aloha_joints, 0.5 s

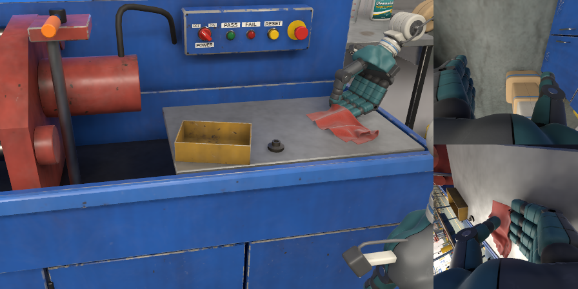R joints -31 64 108 -117 25 -10, 396 -510 40, 67 12 -73, -70 -20 -68, 22, tips 0 -25 180, 43 22 183, 14 22 183, -14 22 183, -43 22 183. L joints 51 12 48 14 -97 96, 660 241 47, 0 0 -100, 0 -100 0, 156, tips 0 97 180, 43 -93 183, 14 -93 183, -14 -93 183, -43 -93 183. Torso joints 561. Camera 968 536 495, -18 -87 -46, -98 20 1
[0.882, 0.211, 0.838, 0.243, -1.685, 1.672, 1.00, 0.000, 0.097, 0.180, 0.043, -0.093, 0.183, 0.014, -0.093, 0.183, -0.014, -0.093, 0.183, -0.043, -0.093, 0.183, -0.537, 1.122, 1.886, -2.041, 0.438, -0.167, 0.14, 0.000, -0.025, 0.180, 0.043, 0.022, 0.183, 0.014, 0.022, 0.183, -0.014, 0.022, 0.183, -0.043, 0.022, 0.183, 0.561]

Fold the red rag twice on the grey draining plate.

[0.884, 0.211, 0.833, 0.243, -1.682, 1.671, 1.00, 0.000, 0.097, 0.180, 0.043, -0.093, 0.183, 0.014, -0.093, 0.183, -0.014, -0.093, 0.183, -0.043, -0.093, 0.183, -0.466, 1.375, 1.999, -2.041, 0.761, 0.139, 0.26, 0.000, -0.037, 0.180, 0.043, 0.034, 0.183, 0.014, 0.034, 0.183, -0.014, 0.034, 0.183, -0.043, 0.034, 0.183, 0.561]
